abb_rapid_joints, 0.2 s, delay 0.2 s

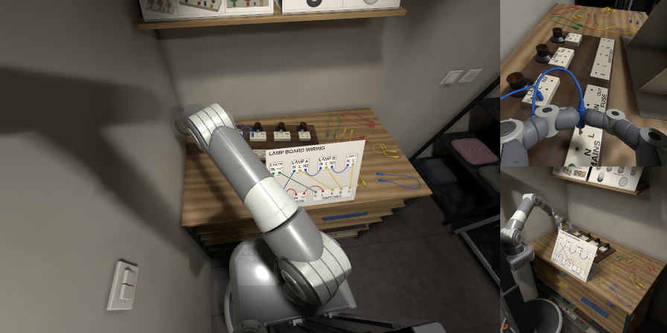R joints -30 67 -6 65 164 -98 74, 690 73 140, 4 -84 -54, -100 -6 1, 4, tips 0 -17 158, 30 126 156, 0 10 160, -30 126 156. Torso joints 837. Base. Head -9 55. Camera 12 146 876, 56 -9 -82, -16 -99 0
MoveAbsJ [-29.7,66.6,-6.1,65.5,163.7,-97.9,73.7], vmax, fine, tool0;
g_MoveTo 4.1;
Set_thumb [0.0,-17.4,157.9];
Set_index [30.3,125.8,155.8];
Set_middle [0.0,10.0,160.1];
Set_ring [-30.3,125.5,156.1];
Set_torso [837.3];
Set_base [0.0,0.0,0.0];
Set_head [-9.3,55.1];

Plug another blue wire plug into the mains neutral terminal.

MoveAbsJ [-24.7,77.4,2.3,54.2,162.1,-107.9,83.3], vmax, fine, tool0;
g_MoveTo 0.0;
Set_thumb [0.0,-13.8,156.2];
Set_index [30.3,126.6,155.1];
Set_middle [0.0,4.8,157.5];
Set_ring [-30.3,125.8,156.5];
Set_base [0.1,0.0,0.0];
